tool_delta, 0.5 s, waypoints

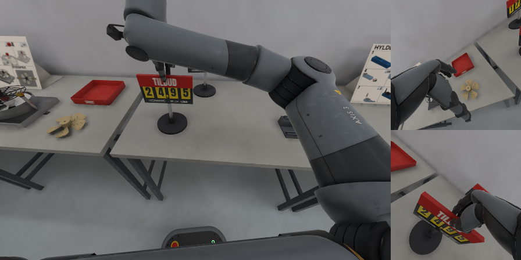R -114 221 466, 0 100 3, 1 -3 100, 6, tips 16 36 124, 25 58 124, 6 57 124, -14 43 56. L -553 93 298, 0 100 0, 8 0 -100, 96, tips 17 13 122, 29 -106 123, 6 -107 125, -18 -107 121. Base. Camera 465, 0 74 67, 100 0 0

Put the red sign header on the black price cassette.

R501501502500500500505t500497500i500503500m500503500r500500500 L501500500 B500500500
